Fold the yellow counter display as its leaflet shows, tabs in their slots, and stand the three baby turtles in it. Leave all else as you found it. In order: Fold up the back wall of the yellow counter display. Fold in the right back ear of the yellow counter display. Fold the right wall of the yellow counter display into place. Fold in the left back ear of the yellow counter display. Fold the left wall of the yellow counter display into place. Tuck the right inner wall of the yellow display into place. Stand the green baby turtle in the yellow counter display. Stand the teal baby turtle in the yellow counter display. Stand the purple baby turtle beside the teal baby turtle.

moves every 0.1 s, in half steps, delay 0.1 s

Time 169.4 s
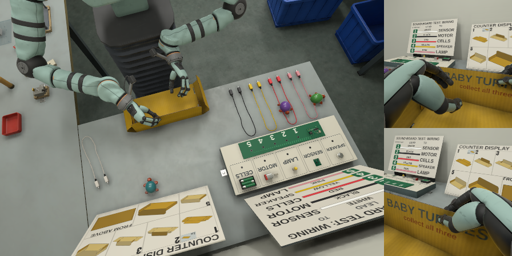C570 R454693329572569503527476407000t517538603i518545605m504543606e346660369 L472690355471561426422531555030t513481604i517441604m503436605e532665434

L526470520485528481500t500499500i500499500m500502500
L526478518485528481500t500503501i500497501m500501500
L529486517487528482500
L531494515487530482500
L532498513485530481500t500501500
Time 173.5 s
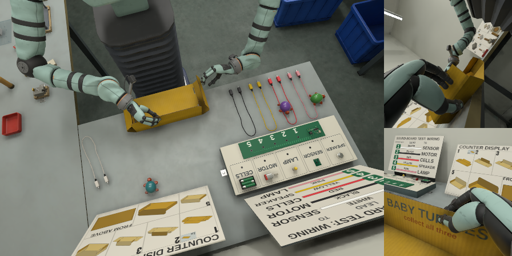C570 R454693329572570502527475407000t517538602i518546605m504543606e346660370 L501703372435562456563576516033t513483605i518438605m503438605e555632430

L473494492
L474494495
L474494495
L477494493
L477494493499500502500
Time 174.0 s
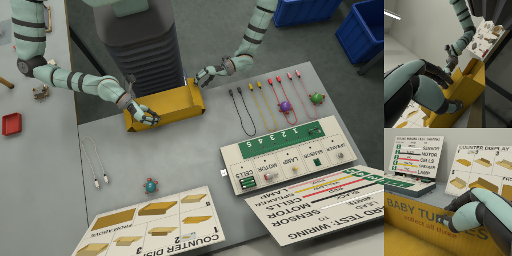C570 R454693330572569502527475407000t517538602i518546605m504544606e345660370 L494702370435562456563576516033t513483605i518438605m503438605e554633428

L479494494498500506500
L483496495
L485496496499500504500
L488496497
L492496498
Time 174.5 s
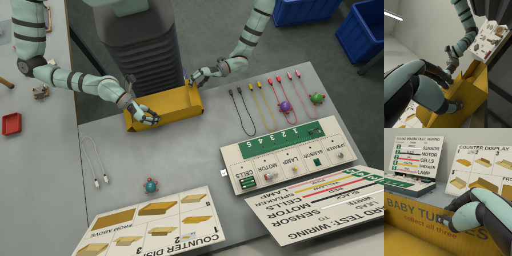C570 R454693330572569502527475407000t517538602i518546605m504544606e345660370 L489701368433560455560578516033t513484605i518438605m503438605e553635427

hold
hold
hold
L496498499504500487500
L492500498508500473500
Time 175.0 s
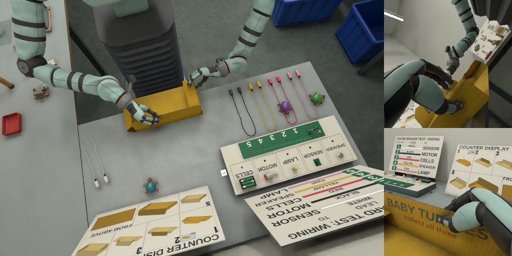C570 R454693330572569502527475407000t517538602i518546605m504544606e345660370 L488701368433559455560579516033t513484605i518438605m503438605e553635427

L492500498507500469500t500499500
L492498498507500469500
L492498498509500469500
L492502498509500469500
L492504498509500469500
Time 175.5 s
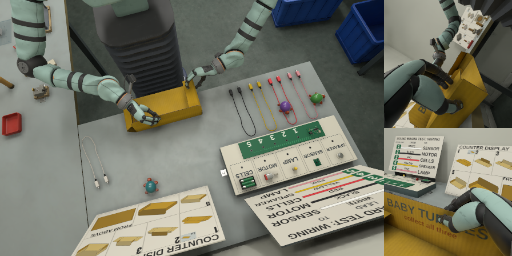C570 R454693330572569502527475407000t517538602i518546605m504544606e345660370 L487702368453579460579558521033t512484605i518438605m503438605e556626425

L494504498508500471500
L494504498508500471500t501499500
L494506498508500473500
L494508498507500477500
L496508499506500481500t500501500
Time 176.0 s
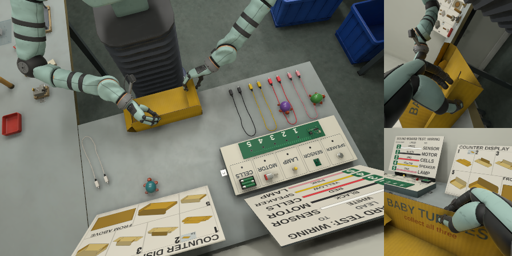C570 R454693330572569502527475407000t517538602i518546605m504544606e345660370 L486704368477591466591532524032t513483605i518438605m503438605e555620421

L496506501507500483500
L496506499505500483500
L496506499506500481500
L496506499506500479500
L494506498507500475500
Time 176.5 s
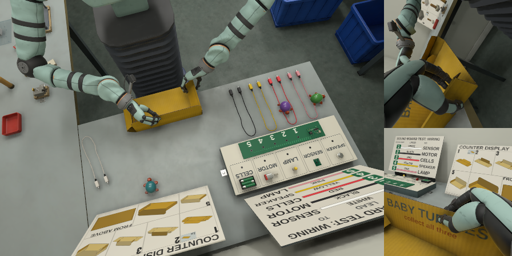C570 R454693330572569502527475407000t517538602i518546605m504544606e345660370 L486707368493595471596514526033t513484605i518438605m503438605e553617415

L494504498507500475500
L498500499504500485500
Lt500499500
L499498502
hold
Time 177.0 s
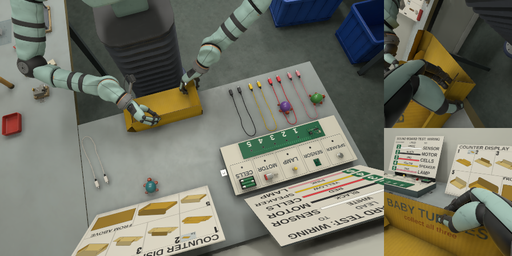C570 R454693330572569502527475407000t517538602i518546605m504544606e345660370 L485708367509596475597498526034t513484605i518437606m503438605e550615409

Li500501499
hold
L502498501499500504500t500495500m500505500
L506496502497500512500i500499500
L510496503497500512500t500493499i500504500m500502500
L510498503498500506500t502478493i499514497m500505497
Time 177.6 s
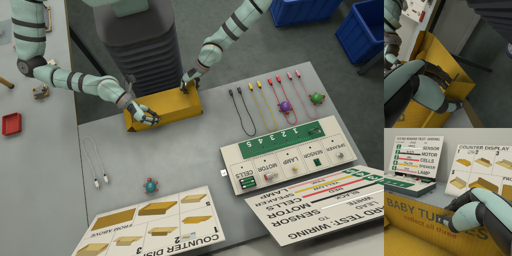C570 R454693330572569502527475407000t517538602i518546605m504544606e345660370 L486708368505596474597502526030t513482605i518437605m503440605e551615411

L508502502t504466484i499524493m501511495
L506502502t503471486i499520493
L504500501499500504500t503472486i500518494m500509498
L504498501497500512500t503472486i500518493
L506498502495500517500t504471485i499520492m500509497
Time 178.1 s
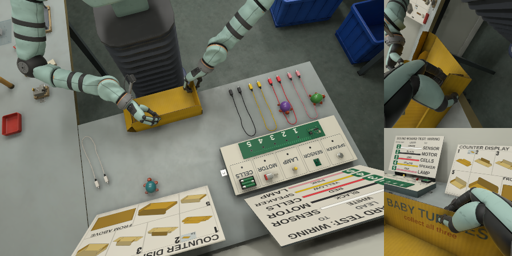C570 R454693330572569502527475407000t517538602i518546605m504544606e345660370 L488708368501596473596506526010t513470602i517447603m504447602e553616413

L506498502494500519500t504470483i498522490m500511496
L504498501495500517500t504470483i501522490m501512496
L502498501496500513500t505472483i502519491m501510496
L500498500498500508500m501512495
L498498499500500500500t504471482i500521489m500513494
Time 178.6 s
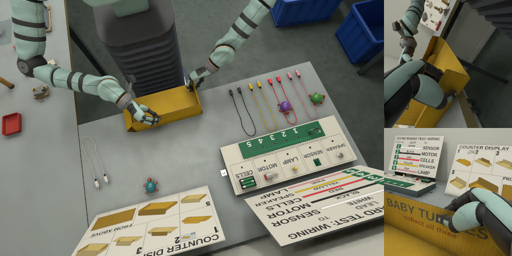C570 R454693330572570502527475407000t517538602i518546605m504544606e345660370 L489708369486594469594522525000t513464601i516452603m504451603e555619419

hold
hold
L498498501502500494500t503477488i499516493m499510495
L495496503503498488500t501492497i499506498m499504499
L495494503503498488500t500501500i498500500m500499500
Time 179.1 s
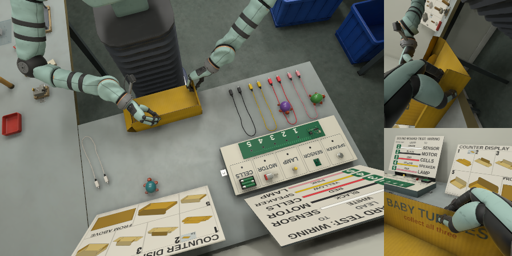C570 R454693330572569502527475407000t517538602i518546605m504544606e345660370 L489708368488594469595520525000t514465602i519452604m505451604e555618418

L498494501503500490500i498498500
L498494501503500490500t500501499i499498499m501498499
L498492499502500492500i500498500m501498500
L498486499t500507500i500494500m501494500
L498478501t499517502i500486501m499488501
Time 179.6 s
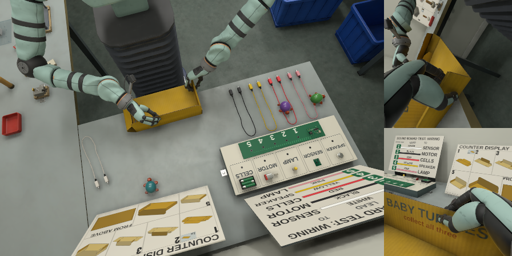C570 R454693329572569502527475407000t517538602i518546605m504544606e345660370 L489707369497596471596511526006t514468602i517449604m505449604e554616416

L500468500t499518502i500487501m499488501
L500456500499500504500t499512502m498492501
L502450501498500508500
L500444500499500512500
L499430498501496511500m500499500
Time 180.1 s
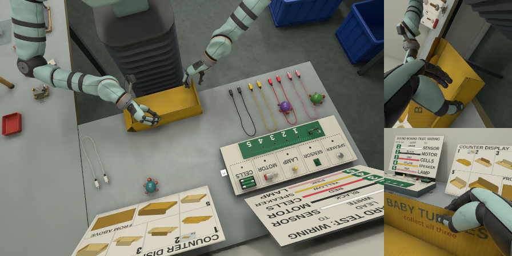C570 R454693330572569502527475407000t518538602i518546605m504544606e345660370 L489698369495595470596513526038t512486604i517435605m504436605e556608417

L496422493504492509500
L492446483507484512500
L490478476512476518500
L491494473513474520500
L491496473513474520500
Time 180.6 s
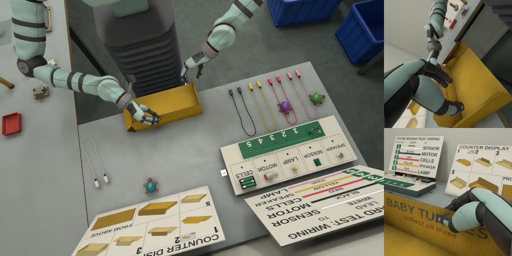C570 R454693330572569502527475407000t518538602i518546605m504544606e345660370 L487683366486596474589523539039t512487605i517435605m504435605e556599420

L489494474513474520500
L489494474511474520500
L489494474511472520500
L488496476511472520500
L491496474511474520500
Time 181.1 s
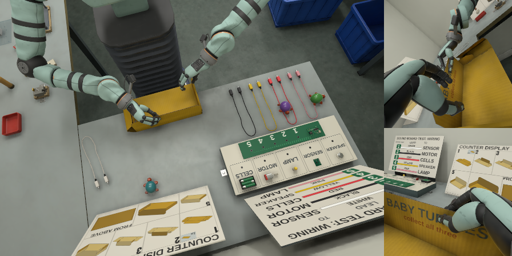C570 R454693330572569502527475407000t518538602i518546605m504544606e345660370 L483682358474595481571532563039t512487605i517435605m504435605e557609421

L491496474511474520500
L489496474511472520500
L489494474511472520500
L491494474511472520500
L490496476511472520500
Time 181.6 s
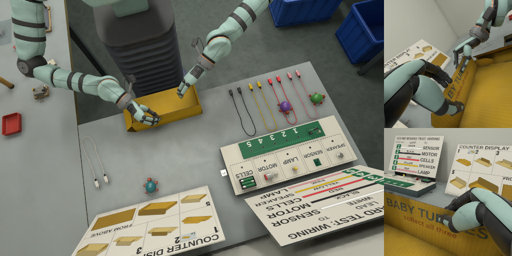C570 R454693330572569502527475407000t518538602i518546605m504544606e345660370 L480681351460590484546534582039t512487605i517435605m504435605e556623425

L488496476511474520500
L489496474511474520500
L489498474511472520500
L490496476511472520500
L488496476511472520500
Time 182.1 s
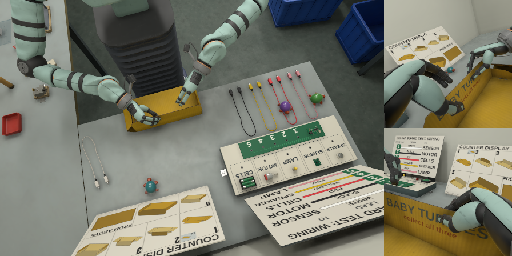C570 R454693330572569502527475407000t518538602i518546605m504544606e345660370 L477680344448584483516530594039t512487605i517435605m504435605e552638427

L488496476511472520500
L488496476511474520500
L488496476513474520500
L488496476513472520500
L490496478510474517500
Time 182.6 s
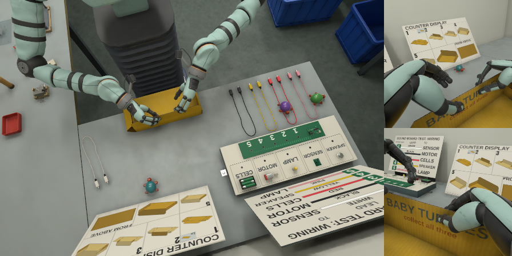C570 R454693330572569502527475407000t518538602i518546605m504544606e345660370 L473679337437575478487518598039t512487605i517435605m504435605e544651428

L493496488505484510500
hold
hold
L500500500500500500500
L500502500t500497500i501502500m500502500
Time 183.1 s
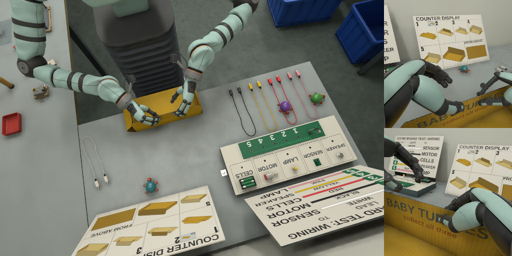C570 R454693330572569502527475407000t518538602i518546605m504544606e345660370 L472679334434571474473511596039t512487605i517435605m504435605e539657427

L502522501502500501500t501495499m500501500
L506544500t502482496i500511499m500505499
L506546500502500501500t500498500i500503500m500504500
L504540501t500490498i500507499m500505499
L501534502t499506502i500497501m500501501
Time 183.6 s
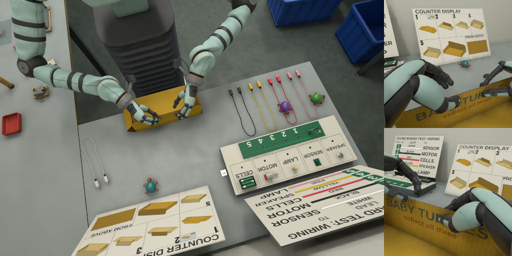C570 R454693330572569502527475407000t518538602i518546605m504544606e345660370 L473687334434571475473510596023t514476603i518442605m504439604e537659429

L501526502
L500514500
hold
hold
hold
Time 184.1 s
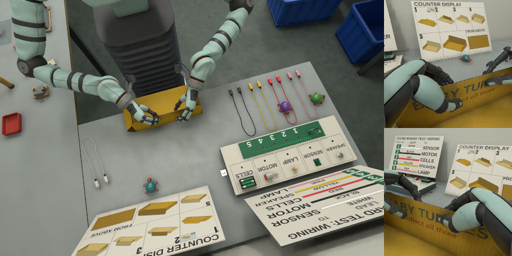C570 R454693330572569502527475407000t518538602i518546605m504544606e345660370 L473693334434571475473510596029t512481605i518439605m504440605e536661430

Lt500494500i500506500m500505500
hold
Lt500494500i500506500m500506500
Lt500494500i500506500m500506500
Lt500495500i500506500m500506500
Lt500495500i500506500m500506500
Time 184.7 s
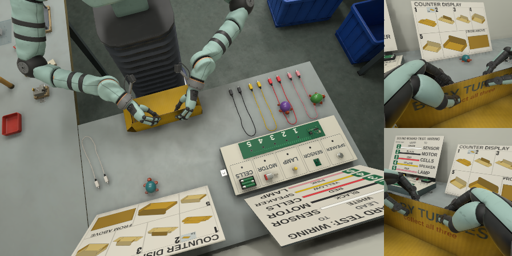C570 R454693330572569502527475407000t518538602i518546605m504544606e345660370 L473693334434571475473510596013t513473605i518448606m504447606e536661430

Lt500494500i500506500m500506500
Lt500494500i500506500m500506500
Lt500494499i500506499m500506499
Lt500494498i500504498m500501499
Lt502481491i499511494m500504496
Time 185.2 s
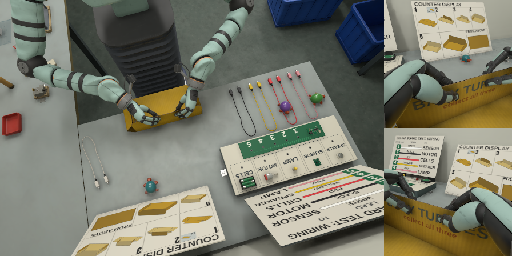C570 R454693329572569502527475407000t518539602i518546605m504544606e345660370 L473693334434571475473509596000t513468605i518456606m504456605e536661430

L500496500t505468481i498520488m500509494
Lt506462474i497525485m500512493
Li498525485
Lt506464475i498525484
L502496501
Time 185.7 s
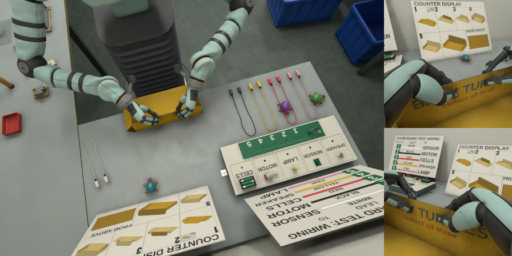C570 R454693329572569502527475407000t518539602i518546606m504544606e345660370 L473693334434571475473509596000t513465604i518457605m506457604e535661430

L502498501
L501504502
L501508502
L501514502
L499516502
hold
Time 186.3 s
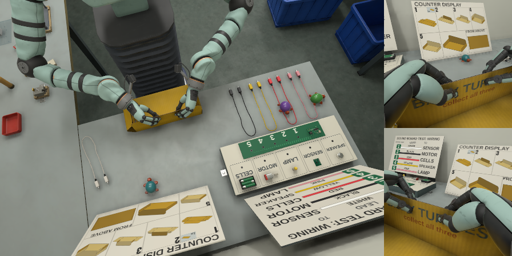C570 R454693330572569502527475407000t518539602i518546606m504544606e346660370 L473694334434570474473510596000t514464604i518457605m506457604e535661430

hold
hold
R501514502t500518490i499485493m500491495 L499516502
R501510502t499500500i500499500m500499500 L499520502
R501508502t500499500i500501500m500501500
R501502502t500498500i499501500m501501500 L499518502
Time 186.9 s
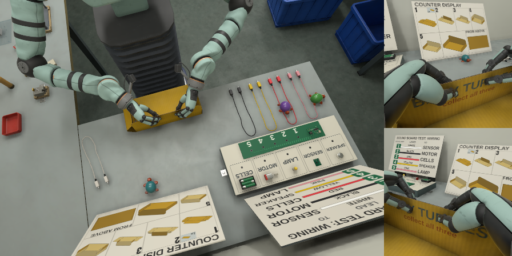C570 R453693330572570502527476407000t518538602i518548606m503546607e345660370 L473694335433570474473511596000t515464603i518456605m506456604e535661431

R502496501t499498500i499501499m501501499 L499518502
R502490501t499497500i499501499m500501499
R502482501t498490501i500507499m500510499
R501478502t497484502i500513499m500514499
R500470500t496484502i500513500m500514499
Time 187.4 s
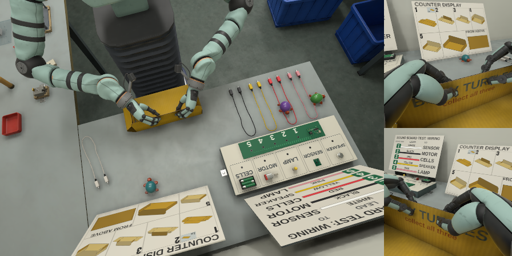C570 R454691330571570503527477407010t517531603i518554605m504553606e345659369 L473694334433570474473510596000t516463603i518456605m506456604e535661431

R500460500498498499500t497489501i500507500m500507499
R498454501488490499500t498494500i500501500
R491454504478482498500e476466483
R473470507471478498500
R457490513471476498500
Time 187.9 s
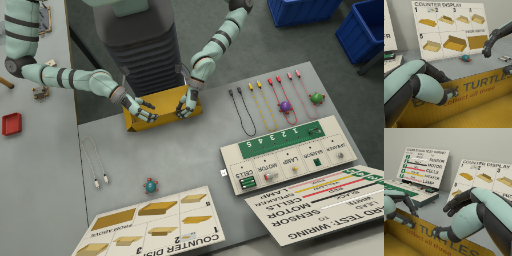C570 R452680331571570501535466413033t513517604i518563605m504562605e342654366 L473694334433570474473510596000t516463603i518456605m506456604e535661431

R447500518471476498500
R441504518471476498500
R441506518474476497500
R443506519474476497500
R443506517471478498500
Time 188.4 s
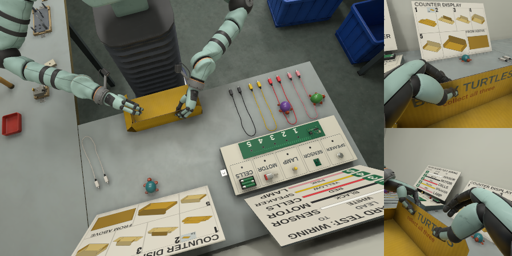C570 R437681335573569499552444435033t513517604i518562605m504562605e327650374 L473694334433570474473510596000t516463603i518456605m506456604e535661431

R443506517471478498500
R443506517472476496500
R443506517472476496500
R441506516471478498500
R443506517473478499500
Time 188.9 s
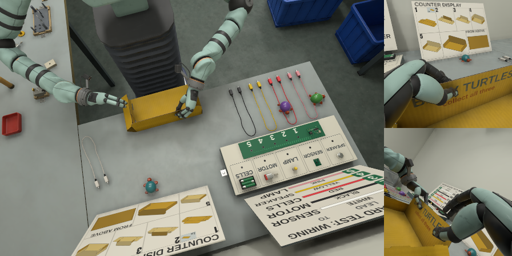C570 R420683341574567496562429466033t513517604i518562605m504562605e317651387 L473694334434570474473510596000t516463603i518456605m506456604e535661431

R449514517474476497500
R456526515472476496500
R469544514474478497500
R482562513473478499500
R488572513473480499500
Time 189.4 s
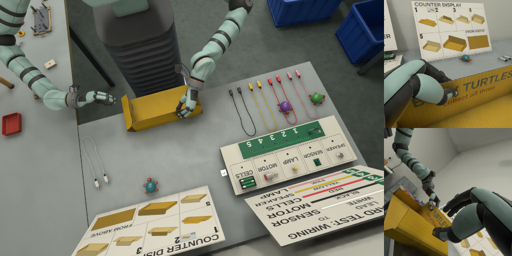C570 R408691345577564495564423500033t513517604i518562605m504562605e315652394 L473694335434570474473511596000t516463603i518456605m506456604e535661431

R492566512478482498500
R498540508487488501500
hold
hold
R500498500
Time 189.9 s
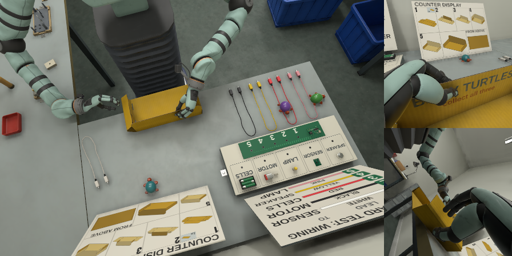C570 R407702347578562495562423517033t513517604i518562605m504562605e320657392 L473694334434570474473510596000t516463603i518456605m506456604e535661431

R504498501
R520498502 L499518504
R534498504 L498518506
R536496506 L498520508
R529494506
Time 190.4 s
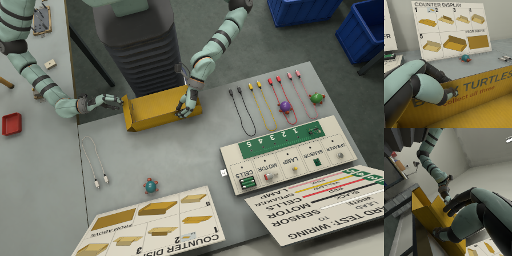C570 R412702348578562495562424517033t513517604i518562605m504562605e322658392 L473694335434570474473511596000t516463603i518456605m506456604e535661431

R525494507
R525494507
R526496505501500498500
R524496505501500496500
R520494504501500496500t499500500
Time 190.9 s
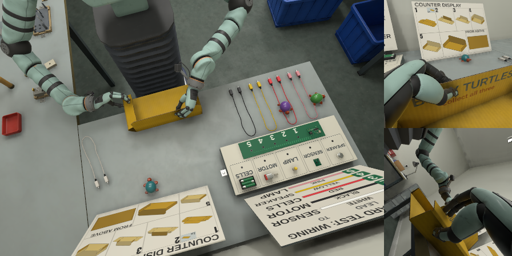C570 R418701350579562495561423517033t513516604i518562605m504562605e324660391 L473694335434570474473511596000t516463603i518456605m507456604e535661431

R518494503501500496500
R513496504
R510498503
hold
R504498499
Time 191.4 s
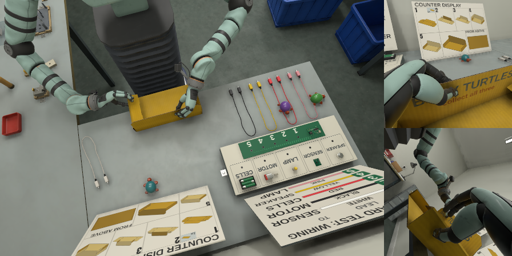C570 R422701351580560495560422516034t512516604i518562605m504562605e326662391 L473694335434570474473511596000t516463603i518456605m507456604e535661431

hold
hold
R506500500497500512500t500501500
R508500500493500525500
R508500502491500531500
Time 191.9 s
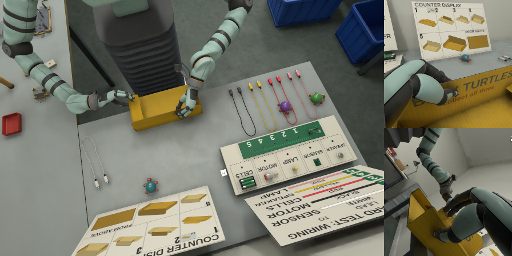C570 R422701351576565494565426518034t512516604i518562605m504562605e325661390 L473694335434570474473511596000t516463603i518456605m507456604e535661431

R508500502491500531500t501501500e485464466
R508500500493500531500e489460459
R508502500493500531500
R508502500491498531500
R508504500491498531500
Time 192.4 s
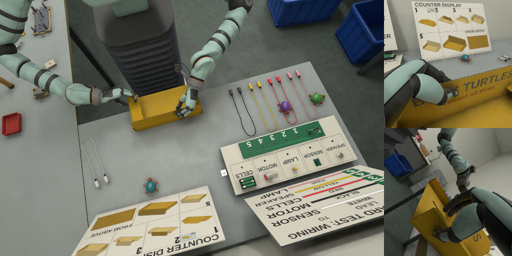C570 R423702351553584488584450523033t512516604i518562605m504562605e322650380 L473694335434570474473511596000t516463603i518456605m507456604e535661431

R510506503492500529500
R512508503495500526500t501502500
R516508509498498520500t501502500
R505508504496500520500
R501508498496500520500t502509499i500497500m500499500
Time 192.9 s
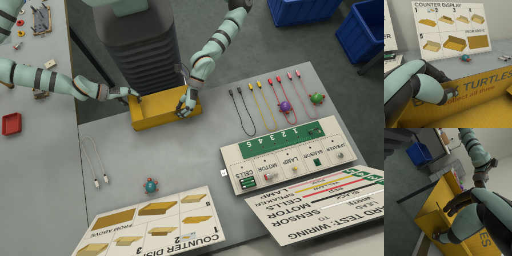C570 R425705353534593482592472526037t511513604i518562605m504562605e332627355 L473694335434570474473511596000t516463603i518456605m507456604e535661431

R501508496496500522500t502515498i500492499m500497500
R502510501496500522500t502519496i500489498m500495499
R504510501495500524500t501513497i500494498m500497499
R508508502495500526500t501509499i500498500m500498500
R510508503495500526500t501504500i500502501m500500501
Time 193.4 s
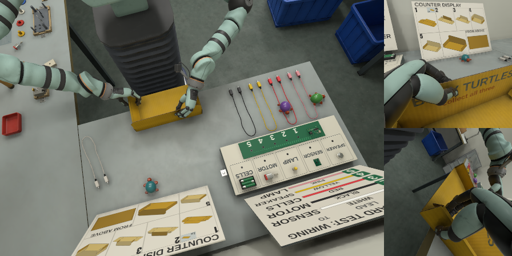C570 R424707351515596477596492526022t512522603i518554604m504558604e355607342 L473694335434570474473511596000t516463603i518455605m507456604e535661431

R508506502495500517500t501502500i500503501m500501501
Rt500501500i500503501
R505502504501498502500t500501500i500503500m500502500
Rt500501500i500502500
Rt500501500
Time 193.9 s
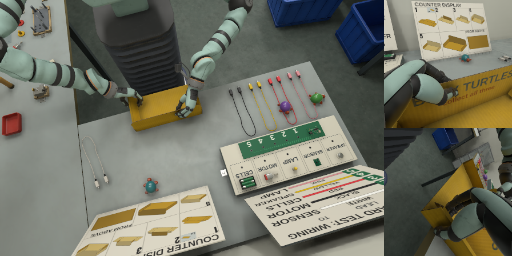C570 R424708351505596474596502527027t513519604i518558605m504560605e368601340 L473694335434570474473511596000t516463603i518455605m507456604e535661431

Rt500501500i500501500
R502500501t500501500
Rt500501500
Ri500501500
hold
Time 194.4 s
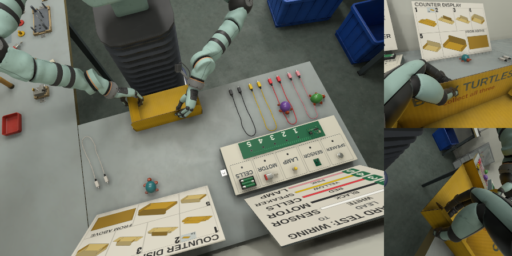C570 R425708352505597474596502527030t512517605i518560605m504560605e368601340 L473694335434570474473511596000t516463603i518455605m507456604e535661431

R500498500501500498500t501506499i500498500m500499500
R498496501503500490500t502520495i500488498m500494499
R494496498504500487500t504533488i499480494m500490497
R490498497t503526491i499486496m500493498
R494498498t502522491
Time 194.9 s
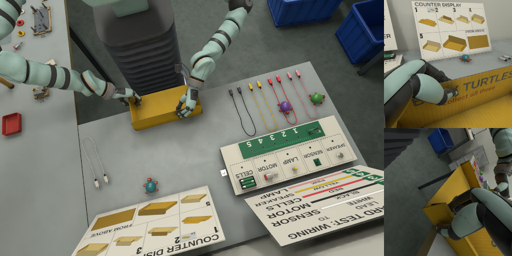C570 R423708351511597476596496526011t514527603i517549603m504553603e361604340 L473694335434570474473511596000t516463603i518455605m507456604e535661431

R498500499t501521490i500491496m500498499
R498500499501500498500t502523489i500488495m500497499
R498500499503500490500t502525486i500485493m500496498
R498498499505500483500t503526485i500484492m500496498
R498496499506500479500t503529483i500481491m500491497
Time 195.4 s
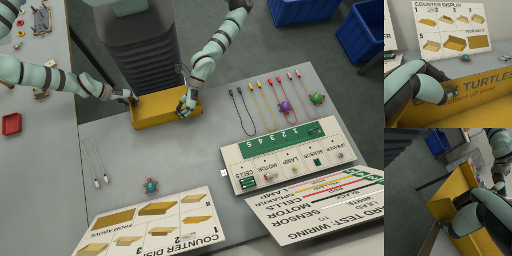C570 R422708351516596478596490526001t514534601i517547602m504549601e354607342 L473694335434570474473511596000t516463603i518455605m507455604e535661431

R498496499506500481500t503527485i499481491
R498498499504500485500t503528484i499480490m500491497
R496498499501500490500i499478489m500489496
Rm500488495
R501500498499500502500t503527484i499476487m501487493
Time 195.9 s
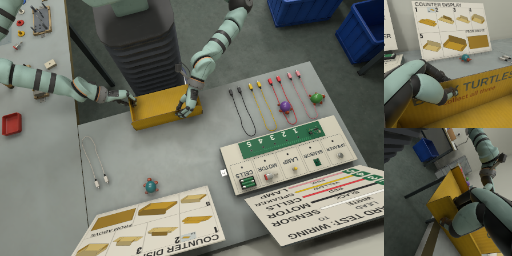C570 R421708351528594481594477526000t513536601i517548604m503549604e335622352 L473694335434570474473511596000t516463603i518455605m507455604e535661431

R501500498
hold
hold
L499512502
L499508502
L500504500
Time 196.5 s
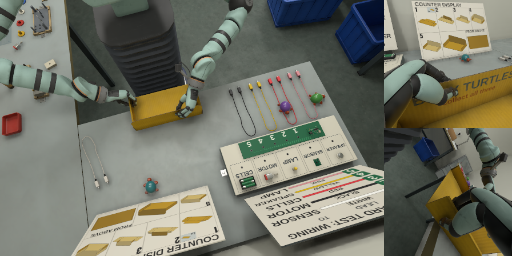C570 R421708351527594481594478526000t513536601i518548604m505549603e335621351 L473694335434570474473510596000t516463603i518455605m507455604e535661431

L502500499
R502496494t503527484m500486492 L505500495
R504496487500498500500 L507500491502498501500
R504498485500496500500 L507500491502496501500
R502498484 L505500491
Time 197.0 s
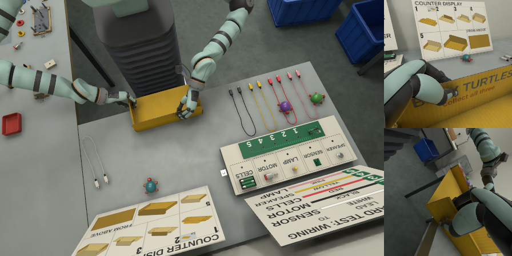C570 R422708349527594481594478527000t512535602i518547604m502548603e334623353 L474694333434570474473509596000t516463603i517455605m506456604e535661430

hold
hold
Rt504527484i499479488m503486491
hold
B501501500
